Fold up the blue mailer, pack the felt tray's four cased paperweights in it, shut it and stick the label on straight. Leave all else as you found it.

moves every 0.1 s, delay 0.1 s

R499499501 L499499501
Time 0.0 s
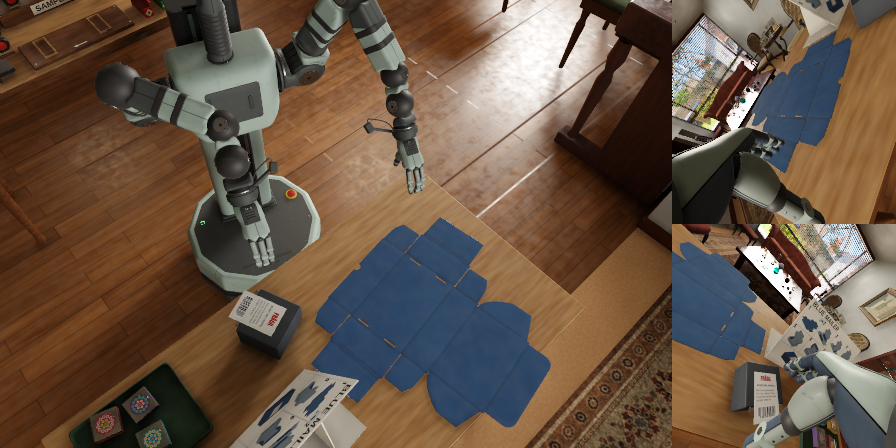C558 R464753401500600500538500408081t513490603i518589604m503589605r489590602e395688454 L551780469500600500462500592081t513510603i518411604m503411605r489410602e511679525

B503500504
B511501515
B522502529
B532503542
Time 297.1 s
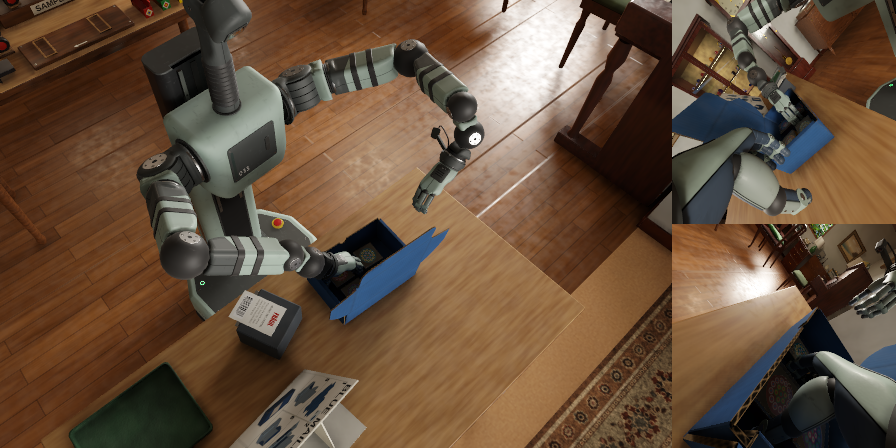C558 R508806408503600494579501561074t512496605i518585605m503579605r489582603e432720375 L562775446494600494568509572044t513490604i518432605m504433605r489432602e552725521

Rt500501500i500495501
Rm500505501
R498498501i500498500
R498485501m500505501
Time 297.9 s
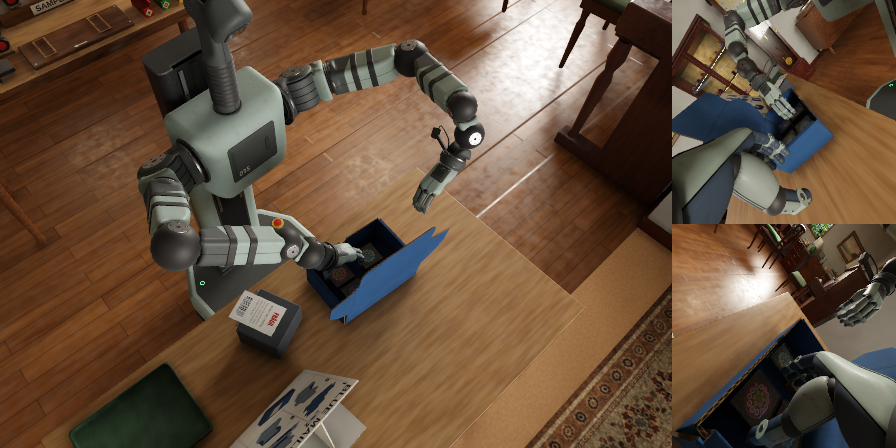C558 R508793408502600494579502561073t512497605i518581605m503583605r489582602e429714376 L562775446494600494568509572044t513490604i518432605m504433605r489432602e552725521

R496459501m500499500
R496464501
R496472500
R497484500
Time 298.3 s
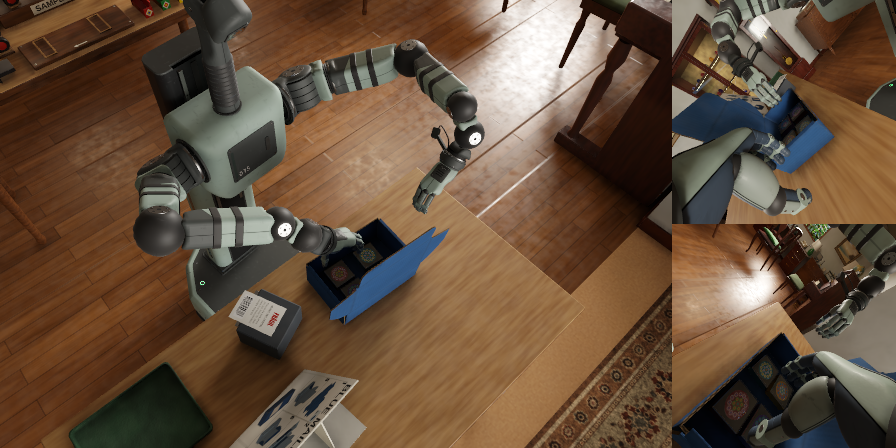C558 R507777409502600494579502561072t512497605i518582605m503581605r489582602e423705379 L562775446494600494568509572044t513490604i518432605m504433605r489432602e552725521

hold
hold
hold
hold
B499500500
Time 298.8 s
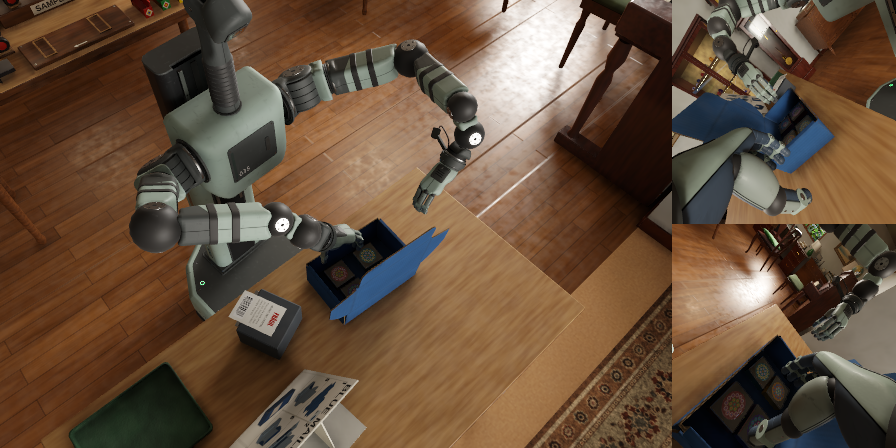C558 R507774409502600494579502561072t512497605i518582605m503581605r489582602e422704380 L562775446494600494568509572044t513490604i518432605m504433605r489432602e552725521

B492501498
B478504494
L497498502500500499500 B463507490
L495496505 B452509487
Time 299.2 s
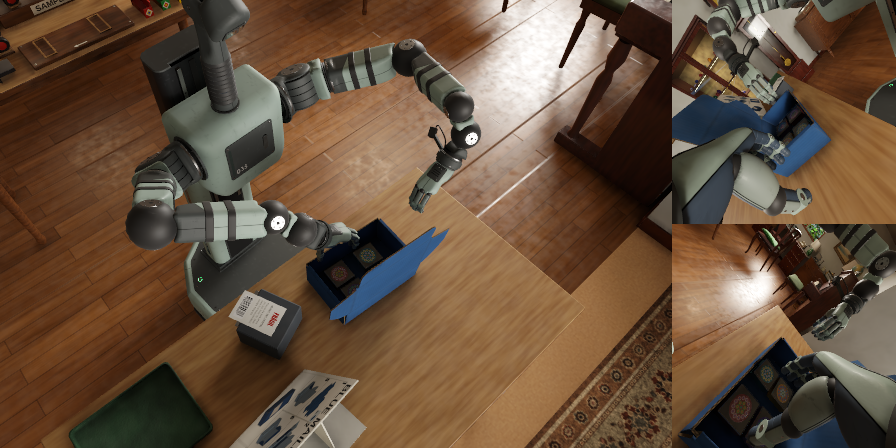C558 R503775412501600495580502560072t512497605i518582605m503581605r489582602e419704384 L558776449494600494569508572044t513490604i518432605m504433605r489432602e549725524

B446511485
B446511485
B451509486
B460507488
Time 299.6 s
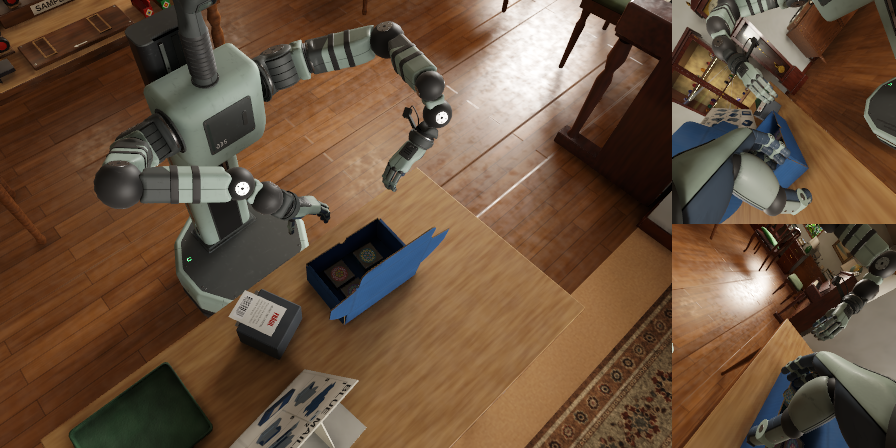C558 R485774430502600494583502556072t512497605i518582605m503581605r489582602e401703403 L542774465494600494572508569044t513490604i518432605m504433605r489432602e538725538

B473505492
B487503496
hold
hold
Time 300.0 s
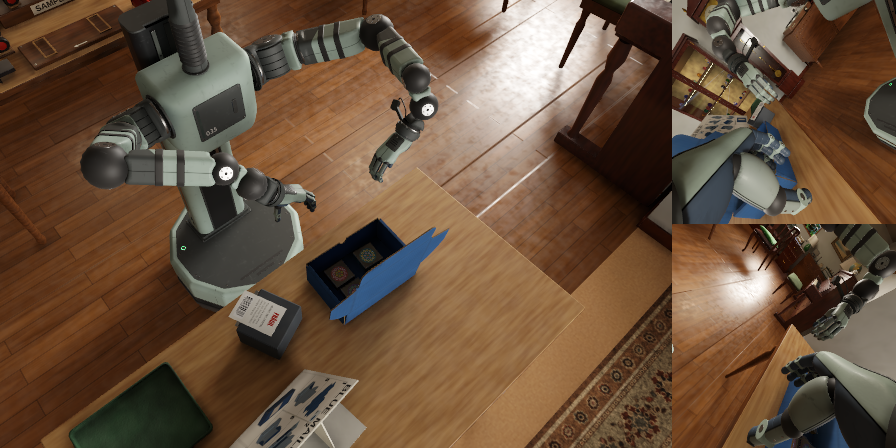C558 R478774437502600494584502554072t512497605i518582605m503581605r489582602e392704415 L536774470494600494574508567044t513490604i518432605m504433605r489432602e532725545

hold
hold
L497497503
hold
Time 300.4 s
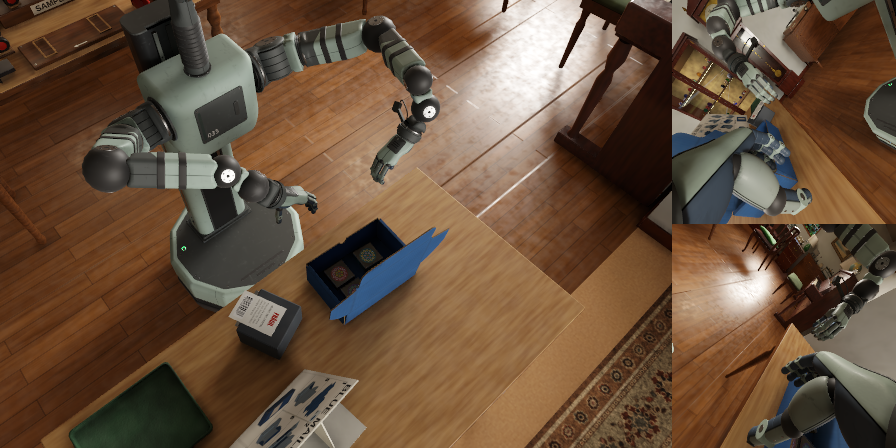C558 R479775436502600494584502555072t512497605i518582605m503581605r489582602e392704414 L537775469494600494574508567044t513490604i518432605m504433605r489432602e532725545

hold
hold
hold
hold
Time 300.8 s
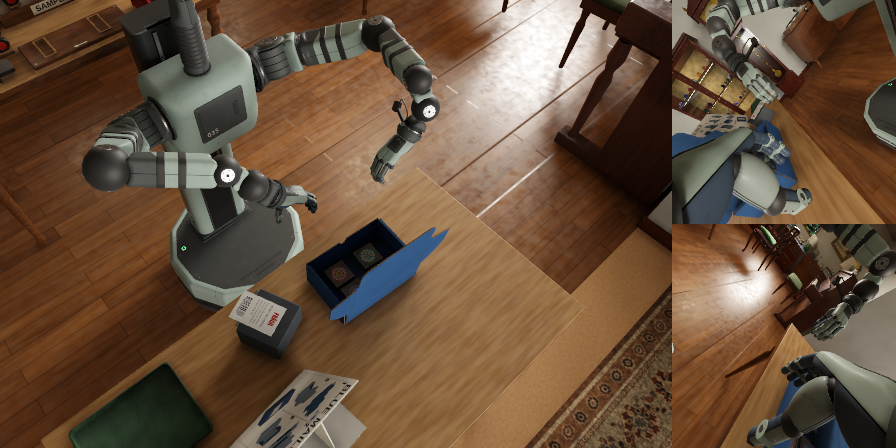C558 R479775436502600494584502555072t512497605i518582605m503581605r489582602e392704414 L537775469494600494574508567044t513490604i518432605m504433605r489432602e532725545

Lt511495501i500493500m500497501
Lt534476495i501479497m500487501r500491501
Lt544458482i503460487m500459495r499478500
Lt533444468i504460482m500453488r497463492
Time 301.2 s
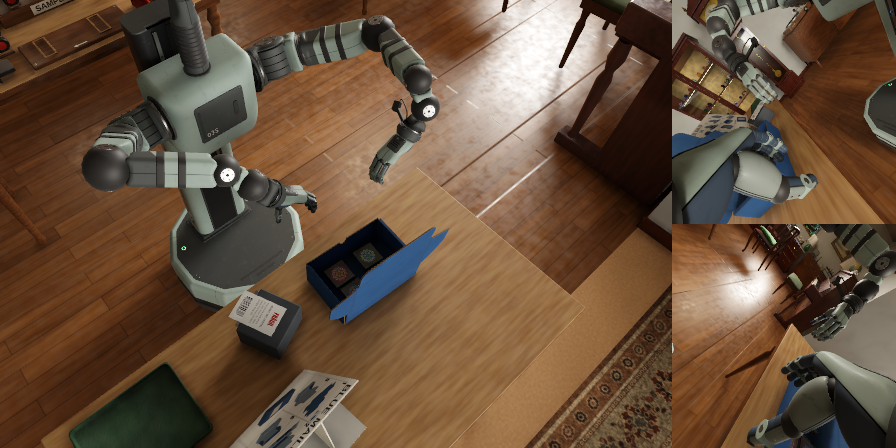C558 R479775436502600494584502555072t512497605i518582605m503581605r489582602e392704414 L537775470494600494574508567044t536477604i518418604m504424607r489427603e532725545

Lt502443461i504471481m500457480r497462485
Lt489462474r498474485
Li501495494m500489491r499488491
Lt493494497i500495495m500496496r499492492
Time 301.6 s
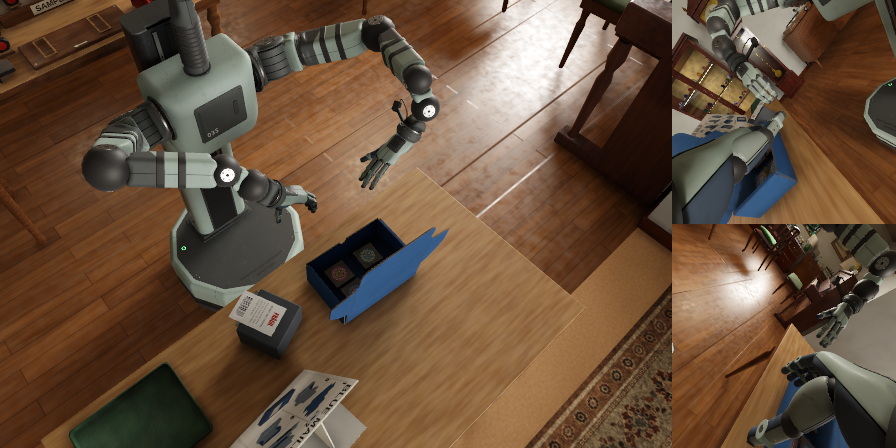C558 R479775436502600494584502555072t512497605i518582605m503581605r489582602e392704414 L537775470494600494574508567025t552416564i522384586m503374588r486385589e532725545

Lt496498499i500497496
Rt512507501i500506499m500502500 Li500497497r499496496
Rt536527497i501515495m500511499r500506499 Li500499498
Rt548550483i503529485m500526495r499518495
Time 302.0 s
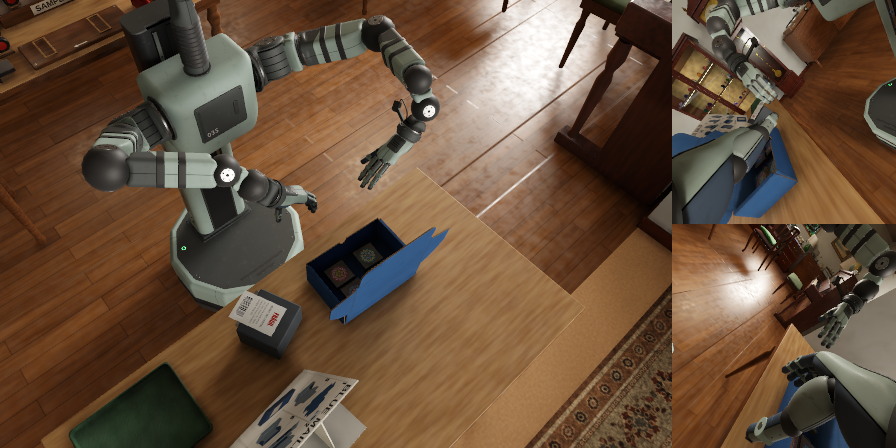C558 R479775436502600494584502555071t520500606i518585605m503583605r489582602e392704414 L537775470494600494574508567025t547413562i522380582m503371586r485379582e532725545

Rt534566467i504529481m500541484r497527490
Rt500567460i503520485m500530487r496530483
Rm500517489r498517489
Ri501506494m500508492r499508493
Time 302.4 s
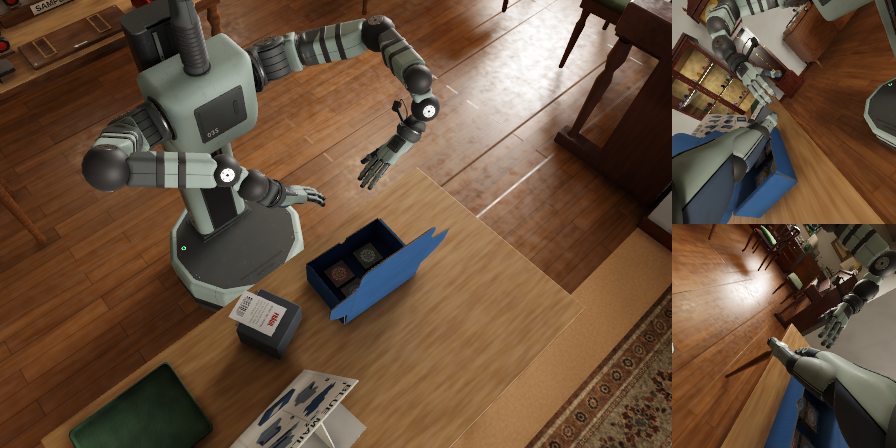C558 R479775436502600494584502555032t561575568i522616586m503623592r486614590e392704414 L537775470494600494574508567025t547413562i522380581m503371586r485378582e532725545

Rt491506499r499506494
Rt496502500 L499498500
R500501499500505497500 L499486496500495500500
R501502497501510493500 L499473490499489500500
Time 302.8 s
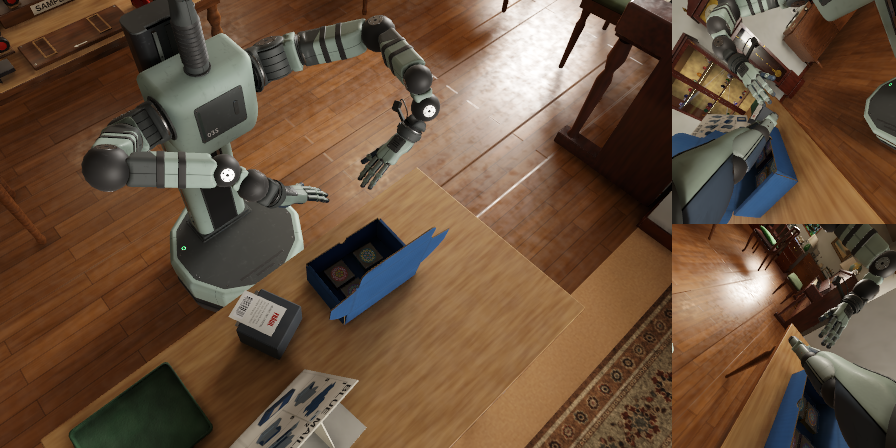C558 R479775436502600494584502554025t548587563i522621582m503629586r485621582e392704414 L537774469494600494573508568025t547413562i522380581m503371586r485378582e532725545

R502503496501513491500 L498467486499487500500
R503503495501513491500t501500500 L499467485499487501500
R506503493501513492500 L500469483499486501500
R508503492501513492500t499500500 L500471482499486501500
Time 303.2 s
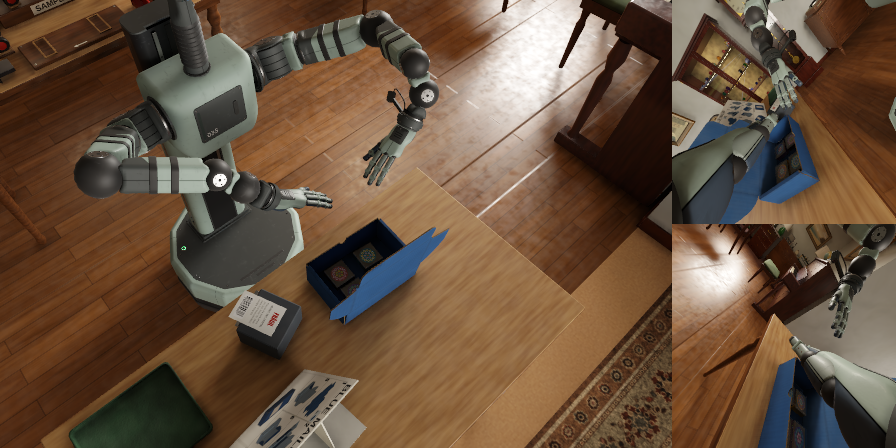C558 R481776434513599494592490537025t548587563i522621582m503629585r485622582e388706412 L537760463494600492559510580025t547413562i522380581m503371586r485378582e531721545

R509503492501513491500t498501500 L499472480498486500500
R509503490501513491500t497501500 L498474479498486500500
R511503489501514491500t496502500 L498476478499486501500
R513503488501514491500t499500500 L498478477499486501500
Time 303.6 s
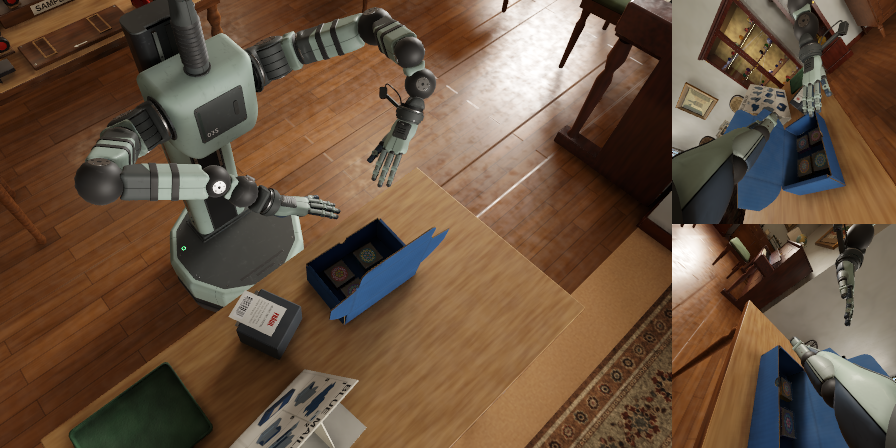C558 R486778430524597492596477517024t546588563i522621582m503629585r485622582e388709410 L537749454495599489540512591025t547413562i522380581m503371586r485378582e529717542

R514503486501514491500t501499500 L498481476499486500500
R515503485501514490500t502499500 L498483474499486500500
R516502484501515490500 L497485470500486500500e491492472
R518502483501515490500t498501500 L495485466501486499500
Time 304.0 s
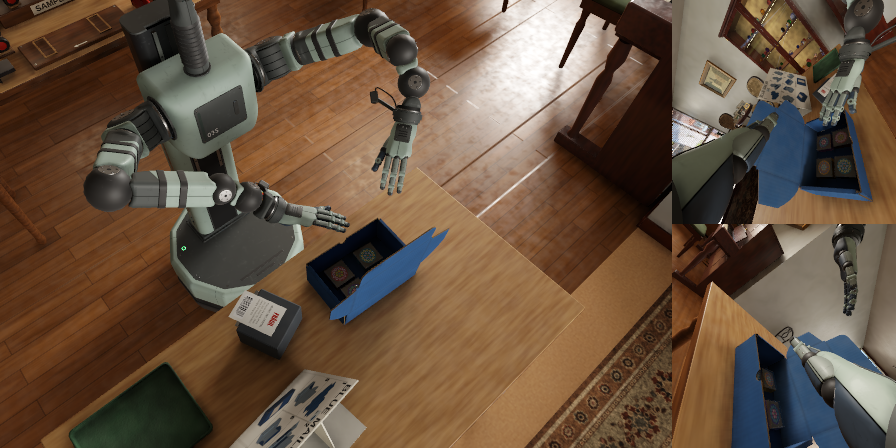C558 R493779423535593487593464496025t547587563i522621582m503629585r485622582e391713409 L537741443497599487519513597025t547413562i522380581m503371586r485378582e527712535

R519501483501515490500t500501500e517514497 L494487463502487499500
R519501482501515490500 L494488462502487499500
R519501482501515490500 L496490463501488500500
R519501483501514491500t501500500 L499493466501488500500
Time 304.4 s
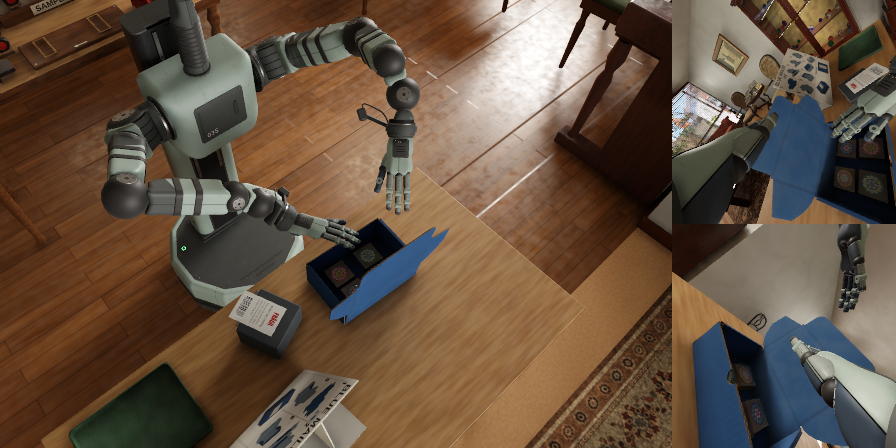C558 R502780415545587480584451475025t547587562i522621582m503629585r485622582e398718408 L535736426500600490500510600025t547413562i522380581m503371586r485378582e519707518

R519500484501512492500 L503497470501489500500
R519499483500510493500 L505500474501491499500
R519499483500506496500 L506504478500495499500
R518499483t499500500 L506509483
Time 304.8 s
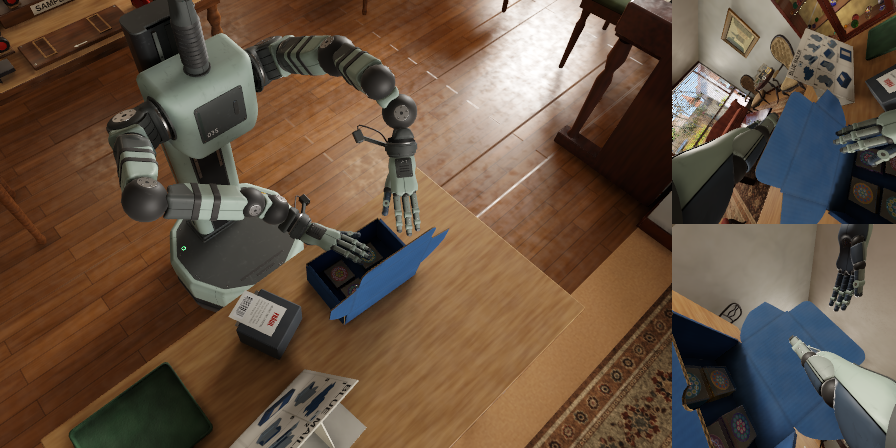C558 R511780407550582473572443461025t548587562i522621582m503629585r485622582e406722409 L537735413501600492485508599025t547413562i522380581m503371586r485378582e505705500

R516499486 L507512488
R514499489t500500501 L506513492
R508498494t499501500 L503508497
Rt498501500
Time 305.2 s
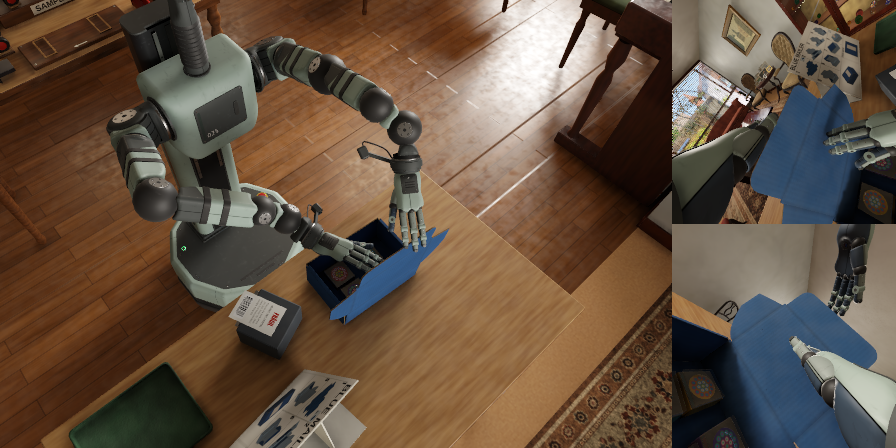C558 R518780400550582472572443460025t547587563i522621582m503629585r485622582e411724410 L540740407501600492485508599025t547413562i522380581m503371586r485378582e499711491

Rt501500500
Rt499500500
R499500500
Rt497501500
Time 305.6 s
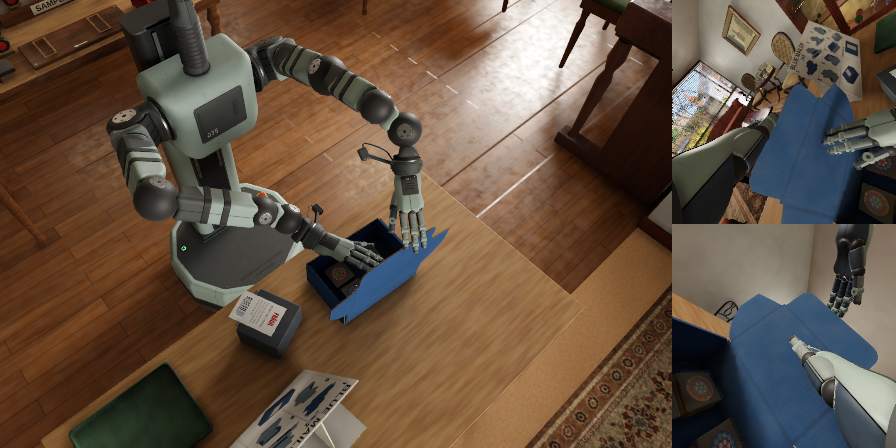C558 R518779400550582472572443460025t548587562i522621582m503629585r485622582e411724411 L540740407501600492485508598025t547413562i522380581m503371586r485378582e499711490

Rt499501500
Rt498501500 L498501503
Rt501500500
hold
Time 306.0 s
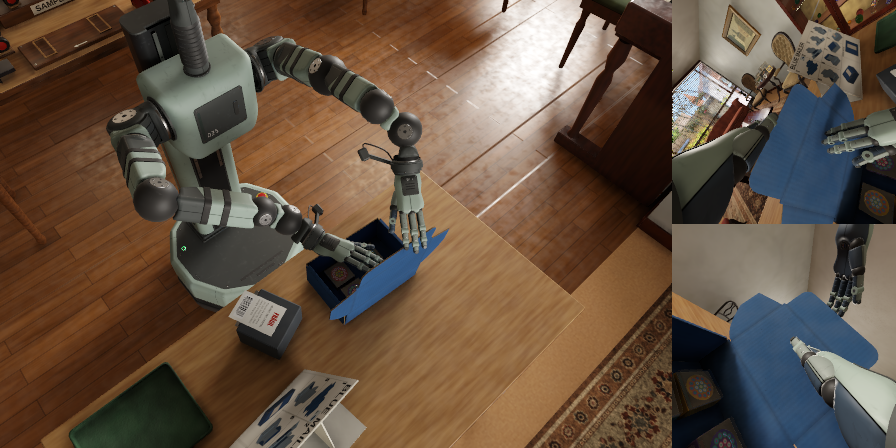C558 R518780400550582472572443460024t546588562i522621582m503629585r485622582e411724411 L540740407501600491485509598025t547413562i522380581m503371586r485378582e499711490

Rt499500500
Rt499500500
Rt501500500 L498502503
L496505506500499500500
L494506509
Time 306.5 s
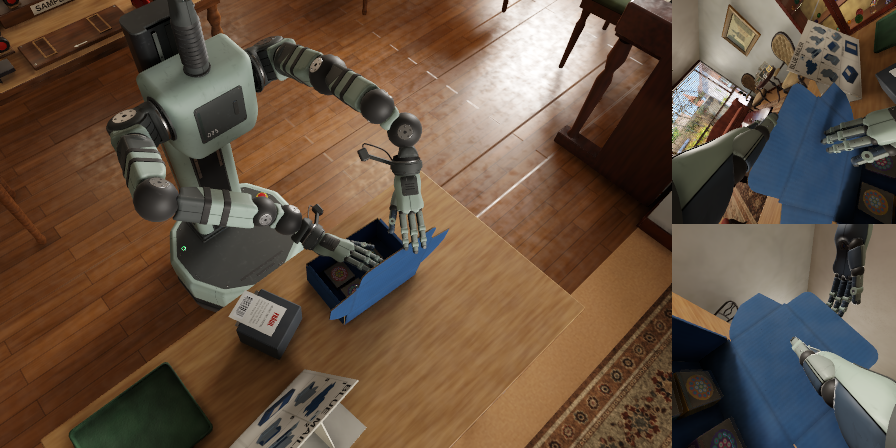C558 R518780400550582472572443460025t546588562i522621582m503629585r485622582e411724411 L540741407501600492485508598025t547413562i522380581m503371586r485378582e500711491

L492504511500500500500i500500501
L492502512
L492501512
L491502511
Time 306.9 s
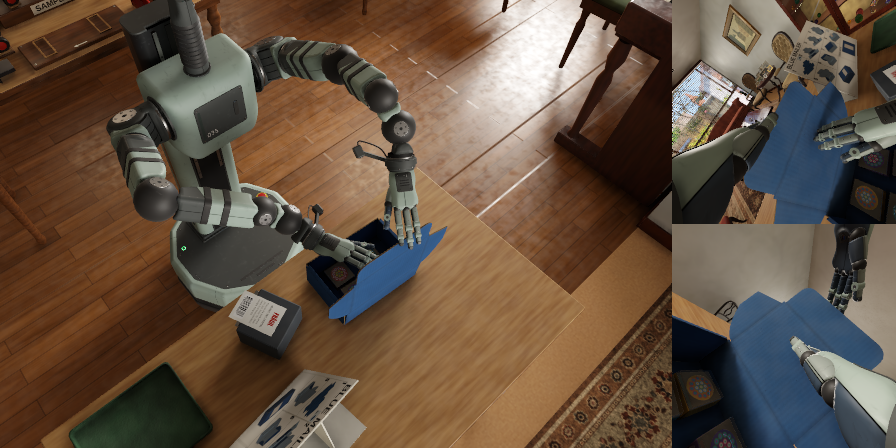C558 R518780400550582472572443460025t547587562i522621582m503629585r485622582e411724411 L537742411501600491484509598026t547413562i522377579m503371586r485378582e507710498

L491504510500501500500i501503504
R500499500m501500500 L492506510499501500500i501504504
L493508510499500500500
L493509510499500500500i502504504
